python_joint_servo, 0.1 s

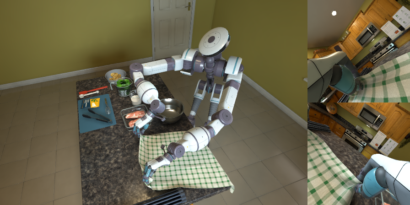R joints 123 47 -97 102 39 -87 94, 866 -285 53, 21 -15 -97, 78 -56 26, 0, tips 20 50 153, 30 62 155, 6 60 152. L joints 103 5 -59 41 25 -16 24, 1154 -75 63, 67 -18 -72, -64 36 -68, 0, tips 21 -49 154, 29 -63 155, 5 -56 152. Torso joints 383. Camera 1636 254 1156, -67 -36 -65, -45 89 -3
right.servo_j([2.155, 0.827, -1.694, 1.781, 0.672, -1.518, 1.647])
right.gripper.move(0.000)
right.move_thumb(0.020, 0.050, 0.153)
right.move_index(0.030, 0.062, 0.155)
right.move_middle(0.006, 0.060, 0.152)
left.servo_j([1.795, 0.088, -1.037, 0.719, 0.439, -0.275, 0.425])
left.gripper.move(0.000)
left.move_thumb(0.021, -0.049, 0.154)
left.move_index(0.029, -0.063, 0.155)
left.move_middle(0.005, -0.056, 0.152)
torso.move(0.383)

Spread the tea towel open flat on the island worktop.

right.servo_j([2.146, 0.830, -1.699, 1.771, 0.660, -1.501, 1.648])
right.move_thumb(0.027, 0.086, 0.135)
right.move_index(0.028, 0.036, 0.141)
right.move_middle(0.007, 0.050, 0.148)
left.servo_j([1.797, 0.060, -1.038, 0.667, 0.430, -0.246, 0.424])
left.move_thumb(0.027, -0.088, 0.135)
left.move_index(0.028, -0.035, 0.142)
left.move_middle(0.007, -0.048, 0.148)
